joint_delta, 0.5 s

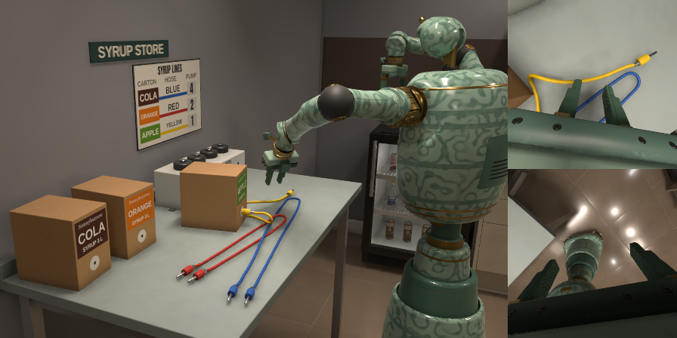R joints 128 44 -98 105 -106 121 -160, 430 -200 1202, 0 0 -100, 0 -100 0, 110. L joints 55 106 -75 122 91 -42 23, 368 472 964, 45 -10 -89, -19 -98 1, 33. Torso joints 354. Base. Camera -873 1468 1460, 77 -57 -28, -59 -81 1

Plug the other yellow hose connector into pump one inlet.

L510326572431669355194500 B500500500
